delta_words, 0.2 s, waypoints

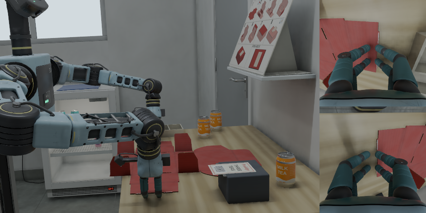R -41 413 972, 0 93 37, 0 -37 93, 9, tips 19 -13 131, 19 13 131, -19 13 131, -19 -13 131. L -42 415 1511, 0 96 -29, 0 29 96, 9, tips 19 13 131, 19 -13 131, -19 -13 131, -19 12 131. Base. Camera 433, -1 18 98, 100 5 0

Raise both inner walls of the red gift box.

R away 6 open 1t500500500i500500500m500500500r500500500 L right 1 down 1 near 12 tipnear 5 open 1t500500500i500500500m500500500r500501500 B500500500
